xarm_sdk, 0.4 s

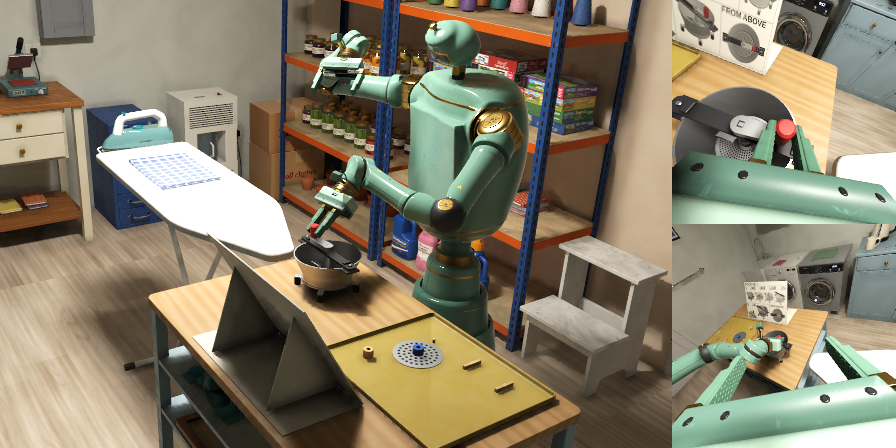R 411 -90 452, 58 67 -46, 73 -68 -7, 110. L 565 188 145, 72 28 -64, 37 -93 1, 23. Base. Camera 1265 1939 967, -37 -84 -39, -92 38 4
right.set_servo_cartesian([411.2, -89.9, 452.3, -171.2, -62.5, 39.0])
right.set_gripper_position(850)
left.set_servo_cartesian([565.4, 188.2, 145.1, 179.1, -50.4, 22.3])
left.set_gripper_position(175)
base.move(0.0, 0.0, 0.0)

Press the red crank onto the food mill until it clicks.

right.set_servo_cartesian([410.9, -90.4, 452.5, -171.2, -62.5, 39.0])
left.set_servo_cartesian([565.6, 187.4, 147.1, 178.6, -50.9, 22.5])
left.set_gripper_position(94)
base.move(0.0, -0.1, 0.0)
